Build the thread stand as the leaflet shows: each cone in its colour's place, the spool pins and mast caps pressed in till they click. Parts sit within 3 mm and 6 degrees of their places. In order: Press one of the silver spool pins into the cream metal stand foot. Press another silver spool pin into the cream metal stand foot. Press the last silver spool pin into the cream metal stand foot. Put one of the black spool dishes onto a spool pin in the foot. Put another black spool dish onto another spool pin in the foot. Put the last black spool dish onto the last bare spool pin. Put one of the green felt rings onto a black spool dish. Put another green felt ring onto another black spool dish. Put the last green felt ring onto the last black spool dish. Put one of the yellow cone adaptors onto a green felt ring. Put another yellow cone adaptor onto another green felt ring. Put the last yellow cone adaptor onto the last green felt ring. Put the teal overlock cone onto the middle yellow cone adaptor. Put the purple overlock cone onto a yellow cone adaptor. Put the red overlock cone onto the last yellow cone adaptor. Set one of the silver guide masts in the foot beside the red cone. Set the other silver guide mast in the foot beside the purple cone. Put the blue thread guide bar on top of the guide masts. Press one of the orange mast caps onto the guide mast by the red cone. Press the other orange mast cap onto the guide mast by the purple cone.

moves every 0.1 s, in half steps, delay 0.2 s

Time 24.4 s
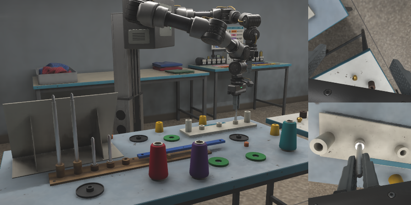C514 R607609628500600500431500428011e569509592 L642568692500600500534500594110e618482744

R500496502
hold
hold
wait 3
R500500500500500500500
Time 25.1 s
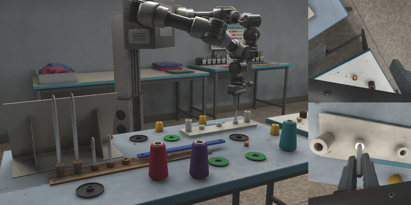C514 R607609628500600500431500428011e569509592 L643568692500600500534500594110e618482744

hold
hold
hold
R498500500500500500529
hold
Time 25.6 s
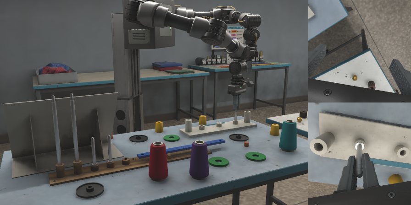C514 R607609628500600500431499428011e569509592 L643568692500600500534500594110e618482744

hold
hold
hold
hold
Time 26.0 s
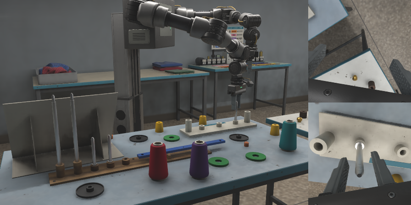C514 R607609628500600500431499428040e569509592 L643568692500600500534500594110e618482744

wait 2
R502474502
R502448502502500500500
R497422496
R487410486500502500500
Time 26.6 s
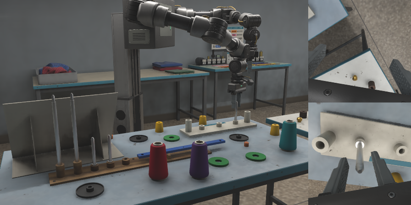C514 R607603628500600500431500428040e569506590 L643568692500600500534500594110e618482744

R469434461500510500500
R449472438500516500500e478466421
R436494422500518502500e466474410
R431494417500518502500e457486406
